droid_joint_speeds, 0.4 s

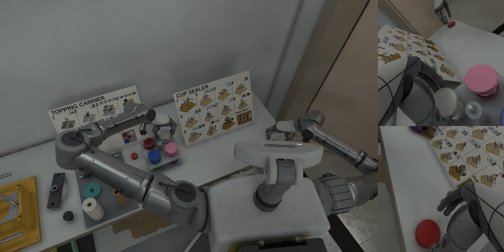R joints 16 64 -26 126 73 -61 -14, 511 -282 53, 1 1 -100, 49 87 1, 66, tips 12 10 134, 26 92 135, 7 92 135, -10 43 71. L joints 78 83 -91 117 118 -36 -42, 554 287 127, 1 -2 -100, -27 96 -2, 55, tips 12 -11 134, 26 -81 136, 7 -82 135, -11 -44 68. Torso joints 652. Base. Camera -190 231 1203, 59 -5 -81, -9 -100 -1

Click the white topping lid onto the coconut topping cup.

[0.00, 0.00, 0.00, 0.00, 0.00, 0.00, 0.00, 0.37, 0.000, 0.000, 0.000, 0.000, 0.000, 0.000, 0.000, 0.000, 0.000, 0.000, 0.000, 0.000, -0.02, -0.01, 0.00, -0.01, -0.01, 0.01, -0.01, 0.62, 0.000, 0.000, 0.000, 0.000, 0.000, 0.000, 0.000, 0.000, 0.000, 0.000, 0.000, 0.000, 0.000, 0.000, 0.000, 0.000]
